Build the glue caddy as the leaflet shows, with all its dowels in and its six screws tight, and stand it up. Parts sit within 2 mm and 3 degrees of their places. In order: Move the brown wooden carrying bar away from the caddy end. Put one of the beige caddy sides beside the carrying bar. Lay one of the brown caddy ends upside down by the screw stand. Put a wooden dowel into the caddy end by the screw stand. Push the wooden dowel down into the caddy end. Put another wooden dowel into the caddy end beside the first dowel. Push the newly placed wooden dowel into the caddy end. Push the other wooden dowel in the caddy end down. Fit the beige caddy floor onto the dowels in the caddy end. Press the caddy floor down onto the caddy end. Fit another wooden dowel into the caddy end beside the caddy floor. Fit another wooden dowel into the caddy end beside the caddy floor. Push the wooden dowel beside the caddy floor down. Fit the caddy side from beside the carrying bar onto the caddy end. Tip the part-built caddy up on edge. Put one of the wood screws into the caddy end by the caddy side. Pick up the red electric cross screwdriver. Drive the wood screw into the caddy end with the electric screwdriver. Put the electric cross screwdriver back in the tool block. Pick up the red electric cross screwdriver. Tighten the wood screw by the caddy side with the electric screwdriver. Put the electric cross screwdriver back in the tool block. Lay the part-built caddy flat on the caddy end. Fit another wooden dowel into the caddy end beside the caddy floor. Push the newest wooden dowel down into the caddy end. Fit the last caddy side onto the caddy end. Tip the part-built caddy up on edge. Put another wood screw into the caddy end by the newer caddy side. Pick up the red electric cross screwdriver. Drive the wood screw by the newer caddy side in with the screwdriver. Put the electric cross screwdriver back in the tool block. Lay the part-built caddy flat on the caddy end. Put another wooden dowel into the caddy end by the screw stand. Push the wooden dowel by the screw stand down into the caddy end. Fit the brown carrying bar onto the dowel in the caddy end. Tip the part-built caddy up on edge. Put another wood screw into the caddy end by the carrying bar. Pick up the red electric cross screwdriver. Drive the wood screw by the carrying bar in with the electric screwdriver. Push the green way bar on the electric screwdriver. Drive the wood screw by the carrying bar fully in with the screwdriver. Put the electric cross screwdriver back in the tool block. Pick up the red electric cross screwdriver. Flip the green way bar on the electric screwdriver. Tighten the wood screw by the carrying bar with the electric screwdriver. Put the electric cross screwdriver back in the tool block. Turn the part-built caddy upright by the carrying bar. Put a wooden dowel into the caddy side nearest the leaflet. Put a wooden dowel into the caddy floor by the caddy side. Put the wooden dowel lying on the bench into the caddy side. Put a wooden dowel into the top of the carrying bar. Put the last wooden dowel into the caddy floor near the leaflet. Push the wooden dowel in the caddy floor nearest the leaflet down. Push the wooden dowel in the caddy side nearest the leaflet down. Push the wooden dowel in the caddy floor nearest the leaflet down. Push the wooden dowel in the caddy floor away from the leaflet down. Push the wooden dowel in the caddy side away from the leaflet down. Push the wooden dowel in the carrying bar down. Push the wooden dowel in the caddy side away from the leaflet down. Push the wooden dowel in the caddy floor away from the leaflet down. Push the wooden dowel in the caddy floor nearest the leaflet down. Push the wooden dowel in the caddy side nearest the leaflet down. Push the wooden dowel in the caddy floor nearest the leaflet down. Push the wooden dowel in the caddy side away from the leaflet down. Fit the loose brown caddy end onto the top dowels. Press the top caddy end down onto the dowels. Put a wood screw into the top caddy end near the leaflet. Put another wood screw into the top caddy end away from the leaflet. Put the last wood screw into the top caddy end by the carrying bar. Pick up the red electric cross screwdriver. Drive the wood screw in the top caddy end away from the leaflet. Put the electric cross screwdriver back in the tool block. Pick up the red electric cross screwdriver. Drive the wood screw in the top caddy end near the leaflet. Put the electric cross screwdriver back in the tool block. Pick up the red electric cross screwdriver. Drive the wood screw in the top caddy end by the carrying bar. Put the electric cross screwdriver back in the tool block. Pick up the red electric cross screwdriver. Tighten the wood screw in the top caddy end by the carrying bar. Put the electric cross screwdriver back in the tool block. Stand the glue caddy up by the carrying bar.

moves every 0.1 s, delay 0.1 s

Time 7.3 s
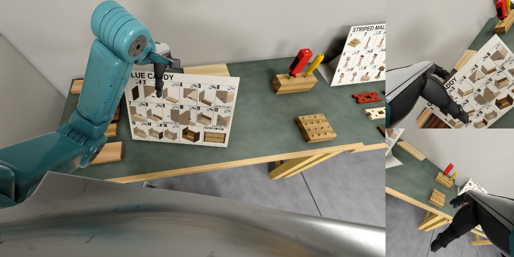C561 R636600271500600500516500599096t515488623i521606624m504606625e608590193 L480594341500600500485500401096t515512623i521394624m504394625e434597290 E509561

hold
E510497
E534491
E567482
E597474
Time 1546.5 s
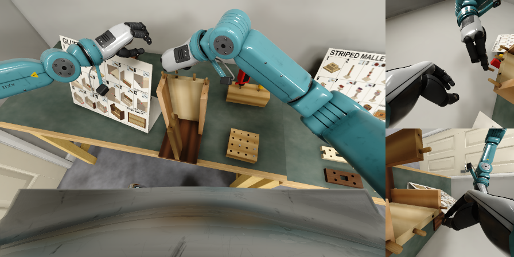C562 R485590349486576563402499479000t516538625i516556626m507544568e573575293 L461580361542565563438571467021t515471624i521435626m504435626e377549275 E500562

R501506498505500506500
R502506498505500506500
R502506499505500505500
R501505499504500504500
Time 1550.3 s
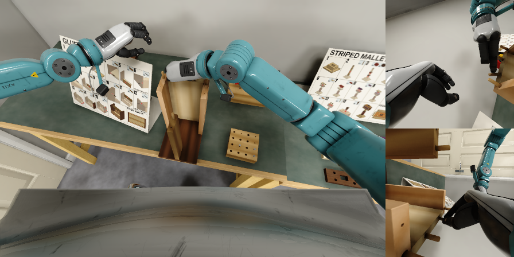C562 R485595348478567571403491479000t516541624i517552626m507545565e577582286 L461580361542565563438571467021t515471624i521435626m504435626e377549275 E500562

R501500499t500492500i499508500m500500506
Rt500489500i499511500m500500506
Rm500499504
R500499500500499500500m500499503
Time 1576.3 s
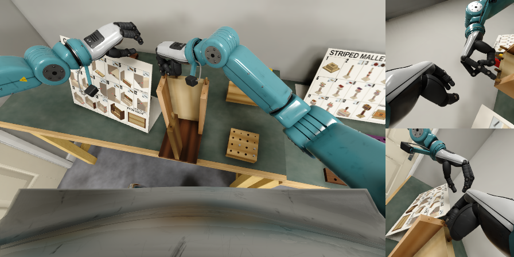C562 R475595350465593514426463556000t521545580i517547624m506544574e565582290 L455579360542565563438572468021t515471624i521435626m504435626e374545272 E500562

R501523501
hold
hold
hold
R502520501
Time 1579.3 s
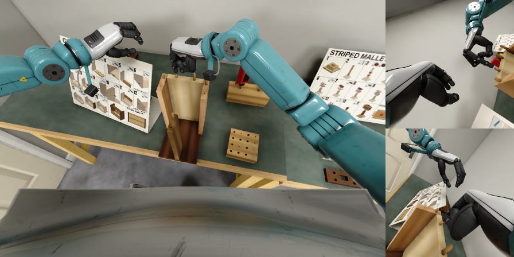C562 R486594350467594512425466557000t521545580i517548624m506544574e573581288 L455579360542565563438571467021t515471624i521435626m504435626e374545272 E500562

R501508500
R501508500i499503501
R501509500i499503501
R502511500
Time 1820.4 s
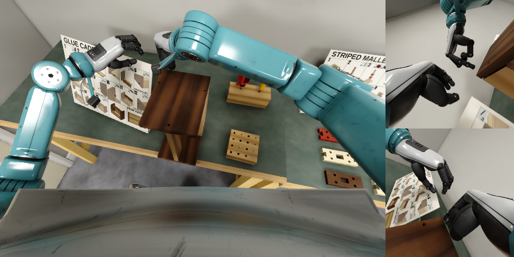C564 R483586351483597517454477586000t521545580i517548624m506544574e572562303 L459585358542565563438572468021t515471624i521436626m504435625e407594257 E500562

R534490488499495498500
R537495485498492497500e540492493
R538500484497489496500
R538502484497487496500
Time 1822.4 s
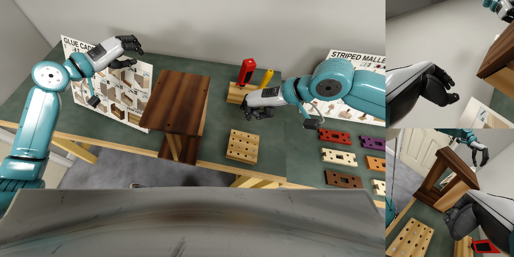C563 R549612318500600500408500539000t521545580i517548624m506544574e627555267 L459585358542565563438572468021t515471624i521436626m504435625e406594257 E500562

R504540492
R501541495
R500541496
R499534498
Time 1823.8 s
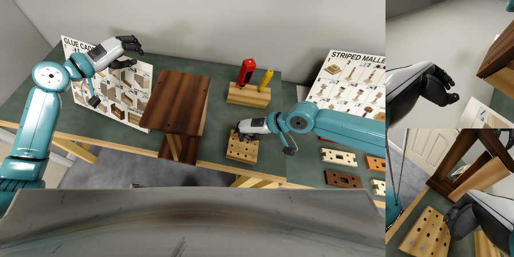C562 R545642312500600499407500538000t521545585i516553626m506544574e618567262 L454587357543565563438572468021t515471624i521436626m504435625e401595256 E500562

Rt496457540i499548499
Rt496448524i500540496
hold
Rt499482498
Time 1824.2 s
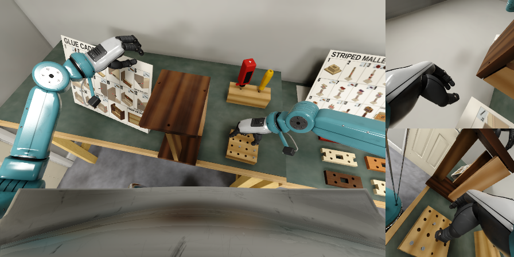C563 R550641314500600499407500537062t516495625i515601625m506544574e624565265 L459585358542565563438572468021t515471624i521436626m504435625e407594257 E500562

Rt499493498
Ri500503499
hold
hold
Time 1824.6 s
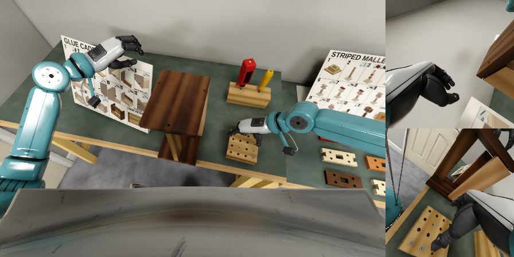C563 R550641314500600499407500537070t515488623i515604624m506544574e624565265 L459585358542565563438572468021t515471624i521436626m504435625e407594257 E500562

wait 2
R500503500t500505501i500495501
R500506500t500508501i500493501
R500509500t500512501i500489501
R500511500t500512499i500492499
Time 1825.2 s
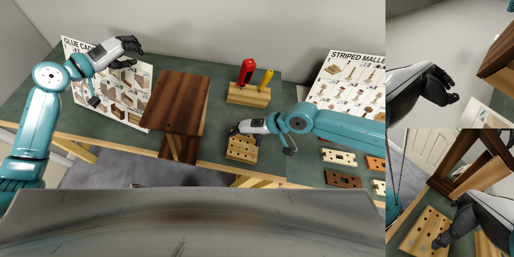C562 R546643312500600500407500538063t515493624i515598626m506544574e618567262 L454587357543565563438572468021t515471624i521436626m504435625e401595256 E500562

R500512500t500512493i500494498
R499512499t500513486i500492490
R500511499t501511485i501489483
R501511499t501509489i501490485
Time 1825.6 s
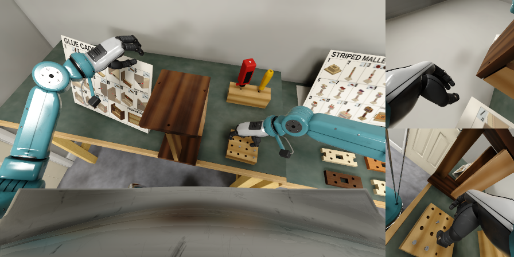C564 R550648314500600499407500537037t515512615i515584620m506544574e621569265 L459585358542565563438572468021t515471624i521436626m504435625e407594257 E500562

R501511499t501511494i501491491
R500510499i501490498
R500509499t501508499i501490499
R500507500t500501500i500500499
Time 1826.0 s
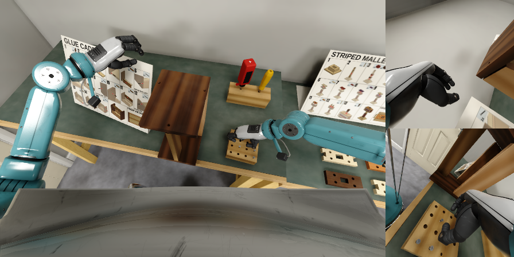C564 R550652313500600499407500537019t517523606i517571608m506544574e620571265 L459585358542565563438572468021t515471624i521436626m504435625e407594257 E500562

R500505500t500500499i500499499m500500498
R501503499t500498500i500495500m501500500
R500502499t500502500i500496500
Rt501503501i501496501m500500501
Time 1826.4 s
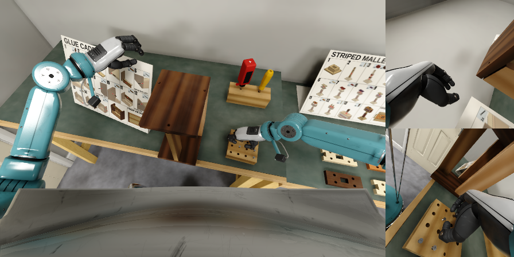C564 R551654313500600499407500537017t517524606i517568607m506544573e620571265 L459585358542565563438572468021t515471624i521436626m504435625e407594257 E500562

R500500500t500504500i500498500
Rt500504500
Rt500501500
Rt500500499i500497499m500500499
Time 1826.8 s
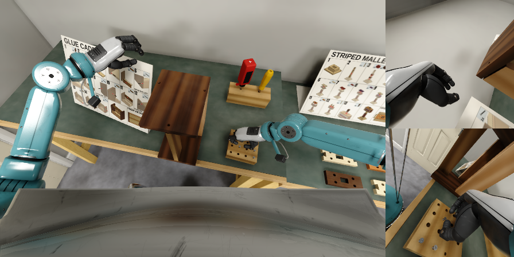C564 R551654313500600499407500537010t517528606i518564607m506544574e620571265 L459585358542565563438572468021t515471624i521436626m504435625e407594257 E500562

Rt500501500i500499500m500499500
R500501500t500501500i500499500m500499500
Rt501503499i501497499m500500498
R500503500t501501500i500501500m500501500
R500505500
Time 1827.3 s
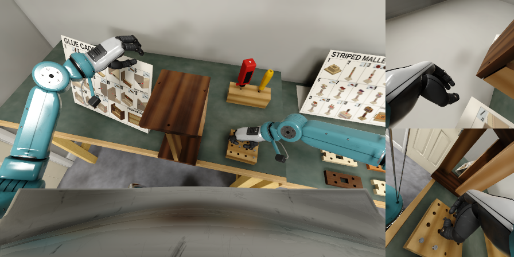C563 R551655313500600499407500537007t518531606i518562607m506543573e620571265 L459585358542565563438572468021t515471624i521436626m504435625e407594257 E500562

R500506500
R501506500m500500501
R501506500
R500505500
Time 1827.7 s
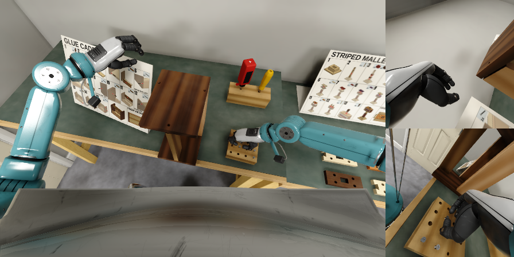C564 R551657313500600499407500537008t518530606i518564607m506544574e619573265 L459585358542565563438572468021t515471624i521436626m504435625e407594257 E500562

R499504500
R500503501
hold
R500500500
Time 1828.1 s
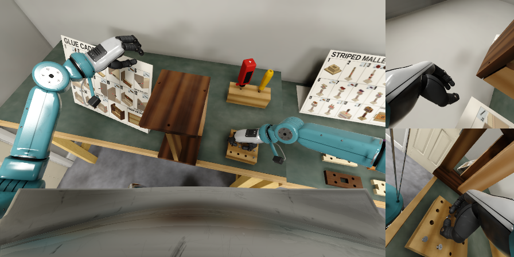C562 R546660311500600499407500538008t518530606i518564607m506544574e613575263 L454587357543565563438572468021t515471624i521436626m504435625e401595256 E500562

R500500500
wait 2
R500501500
R499501499
R499502499
hold
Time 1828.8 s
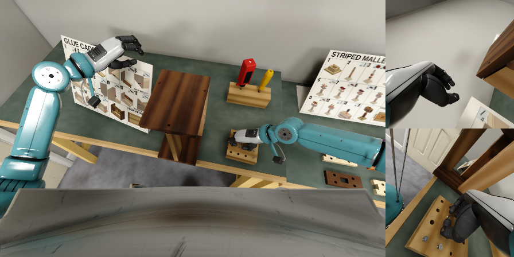C564 R551659313500600499407500537008t518530606i518564607m506544574e618573265 L459585358542565563438572468021t515471624i521436626m504435625e407594257 E500562

hold
R500501500
hold
Ri500500501
hold
Ri499500501
Rt500503500i500498501
R501500499t499505500i500496501
R502499499t500505500i501495500
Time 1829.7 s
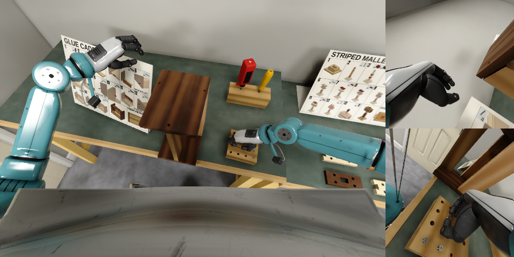C562 R546660311500600500407500538005t518533606i518562608m506544574e613575263 L454587357543565563438572468021t515471624i521436626m504435625e401595256 E500562

Rt500503500i501495500
Ri500495500
Rt500501500i500495500
Rt500502500i501495500
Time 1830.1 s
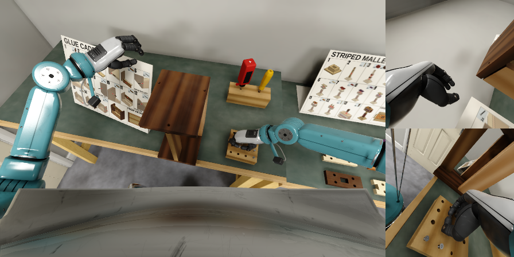C562 R546660311500600499407500538000t518535606i518557608m506544574e613575263 L454587357543565563438572468021t515471624i521436626m504435625e401595256 E500562

Rt500498499i500499499
Rt500501498i500498498m500500499
Rt501503497i501497497m500500497
Rt501503499
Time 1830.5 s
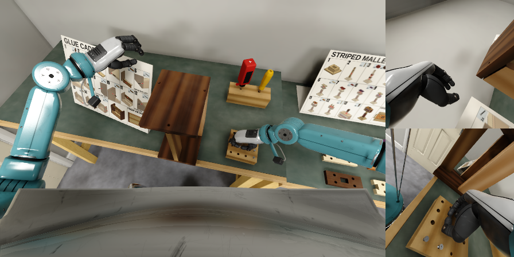C564 R551659313500600499407500537000t518535606i519555608m506544574e618573265 L459585358542565563438572468021t515471624i521436626m504435625e407594257 E500562

Ri501496498m500500497
Rt500502500m500500497
Rt500503499m500500497
Rm500500497
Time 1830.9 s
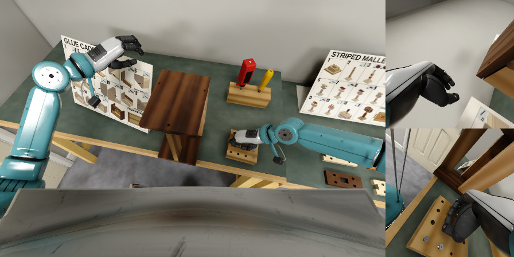C562 R546660311500600499407500538000t518536605i519554607m506544569e613575263 L454587357543565563438572468021t515471624i521436626m504435625e401595256 E500562

Rm500500497
Rm500500497
Rm500500497
R501499501m500500497
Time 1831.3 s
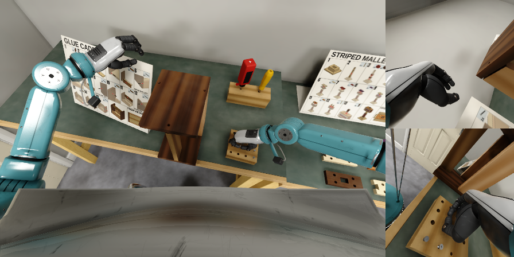C562 R546660311500600499407500538000t518536605i519554607m506544565e613575263 L454587357543565563438572468021t515471624i521436626m504435625e401595256 E500562

R501498501
R501497500
R500496500i500497499m500501499
R500496500t500501500i500498500m500501501
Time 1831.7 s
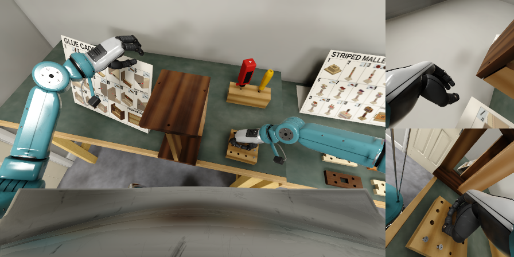C564 R551658313500600500407500537000t518536605i519554607m506544563e619573265 L459585358542565563438572468021t515471624i521436626m504435625e407594257 E500562

R500495500m500500502
R499495500m500500503
R499495500m500499503
R500494500
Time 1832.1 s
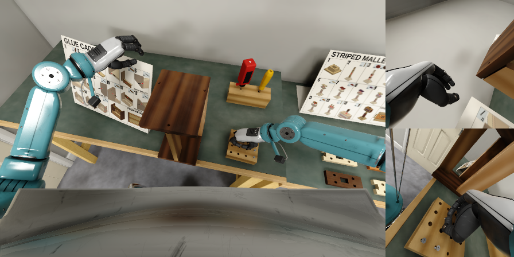C562 R546657311500600500407500538000t518536606i519554608m506544566e614573262 L454587357543565563438572468021t515471624i521436626m504435625e401595256 E500562

R501494500t500502499i500498499m500500502
hold
Rt500501500
Rt500501500
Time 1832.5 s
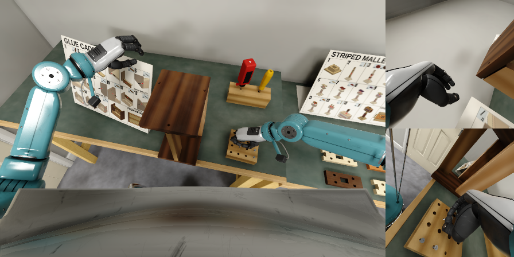C562 R546655311500600499407500538000t518537605i519552607m507544568e615572262 L454587357543565563438572468021t515471624i521436626m504435625e401595256 E500562

hold
hold
R500497500
R500494500
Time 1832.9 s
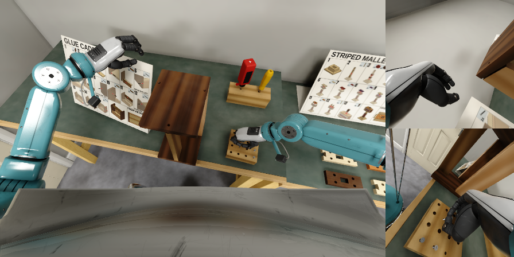C562 R546655311500600499407500538000t518538606i519552607m507544568e615572262 L454587357543565563438572468021t515471624i521436626m504435625e401595256 E500562

R500492500i500498500
R500492500t500501500
R500490500
R500489501t500502500e504492502
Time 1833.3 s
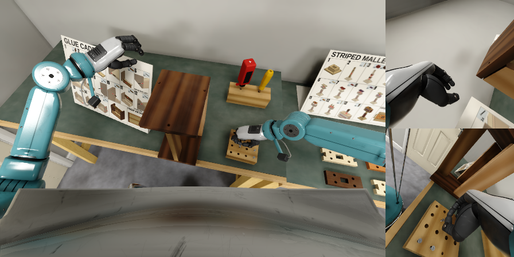C562 R546651311500600500407500538000t518538606i519551608m507544568e616571262 L454587357543565563438572468021t515471624i521436626m504435625e401595256 E500562

R498487502i501498499
R497486504t500503499i501497498m500500499
R495481505t500503499m500500498
R493476506t500504498i500497498m500500497
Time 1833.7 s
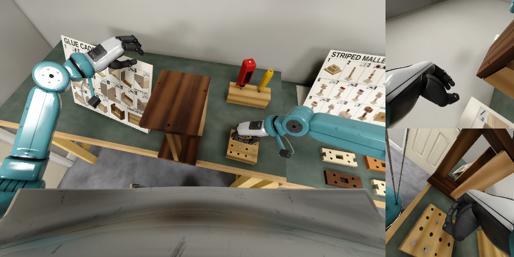C562 R545645313500600500407500538000t518539606i520550607m507544567e617568263 L454587357543565563438572468021t515471624i521436626m504435625e401595256 E500562

R493473507i500497498m500500497
R493473509m500501498
R493473509m500501498
R492472508
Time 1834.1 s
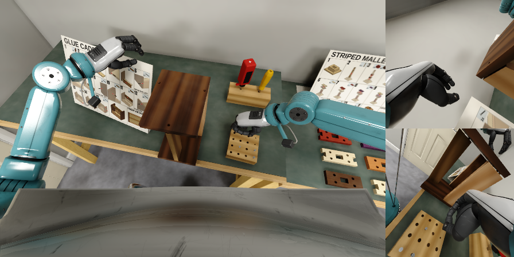C562 R542635316500600500407500538000t518539606i519550607m507545564e618565265 L454587357543565563438572468021t515471624i521436626m504435625e401595256 E500562

R493472507
R494473507
R494473507
R493473507
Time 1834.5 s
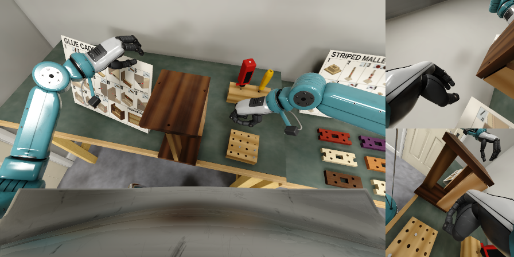C562 R539623319500600500407500538000t518539606i519550607m507545563e618562268 L454587357543565563438572468021t515471624i521436626m504435625e401595256 E500562

R492473506
R491473504
R491473503
R490472503
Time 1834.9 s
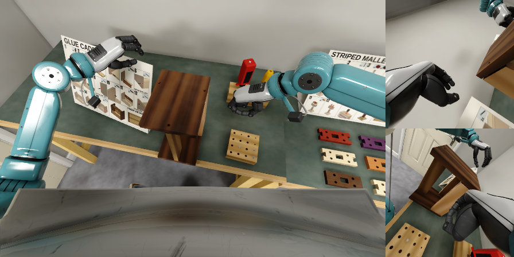C564 R540608323500600500407500537000t518539606i519550607m507545563e621557275 L459585358542565563438572468021t515471624i521436626m504435625e407594257 E500562

R489472503
R489473504e495490513
R489473505
R490474505
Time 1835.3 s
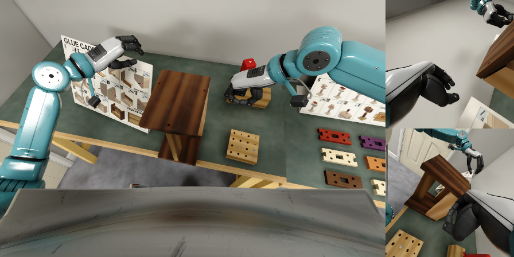C562 R531599323500600500407500538000t518539606i519550607m507545563e615556277 L454587357543565563438572468021t515471624i521436626m504435625e401595256 E500562

R490474504
R488474503
R486477504
R483481505
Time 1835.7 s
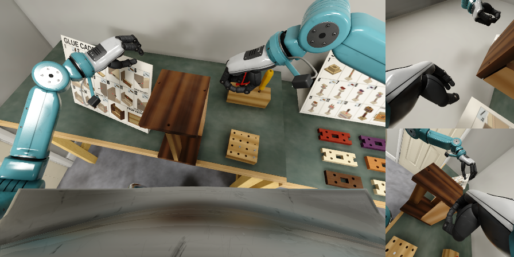C563 R531586326500600500407500537000t518539606i519550607m507545563e616551284 L459585358542565563438572468021t515471624i521436626m504435625e406594257 E500562

R480486506
R477490508
R475494508
R474498507
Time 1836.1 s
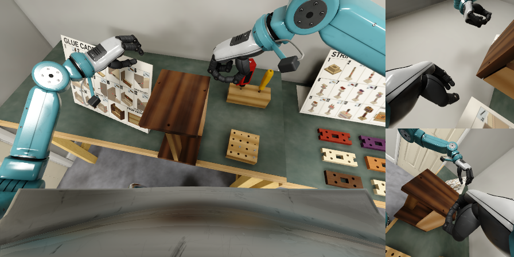C563 R521580329500600499407501537000t518539606i519550607m507545563e607549293 L459585358542565563438572467021t515471624i521436626m504435625e406594257 E500562

R474500508
R473500509
R472500510
R471500510
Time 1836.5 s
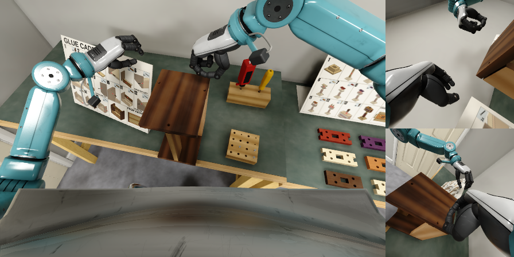C563 R511580332500600499407501537000t518539606i519550607m507545563e599549298 L459585358542565563438572467021t515471624i521436626m504435625e406594257 E500562

R471501509e475496512
R471501508
R471501507
R472501506
